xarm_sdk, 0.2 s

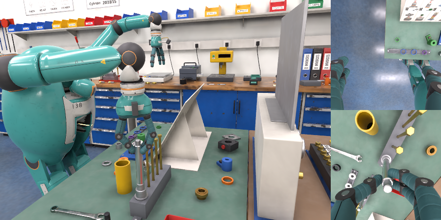R 580 -328 199, 0 0 -100, 86 51 0, 9, tips 0 -13 145, 12 12 146, -12 13 146. L 344 419 363, 0 0 -100, 0 -100 0, 126, tips 0 75 145, 12 -74 147, -12 -74 147. Base. Camera 856 -838 457, -34 90 -26, 94 34 -4
right.set_servo_cartesian([580.0, -327.9, 199.1, 179.9, 0.2, 120.6])
right.set_gripper_position(58)
right.move_thumb(0.0, -13.5, 144.8)
right.move_index(11.5, 11.6, 145.8)
right.move_middle(-11.5, 13.0, 146.2)
left.set_servo_cartesian([344.2, 419.4, 363.0, -179.9, -0.1, 0.0])
left.set_gripper_position(850)
left.move_thumb(0.0, 75.1, 145.5)
left.move_index(11.5, -74.1, 146.5)
left.move_middle(-11.5, -74.1, 146.5)
base.move(0.0, 0.0, 0.0)

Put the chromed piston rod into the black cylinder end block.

right.set_servo_cartesian([580.0, -327.9, 210.1, 179.8, 0.2, 120.5])
right.set_gripper_position(0)
right.move_thumb(0.0, 8.5, 133.8)
right.move_index(11.5, -4.4, 138.8)
right.move_middle(-11.5, -5.0, 138.2)
left.set_servo_cartesian([343.9, 419.7, 363.1, -179.9, -0.1, 0.0])
base.move(0.0, -0.2, 0.0)
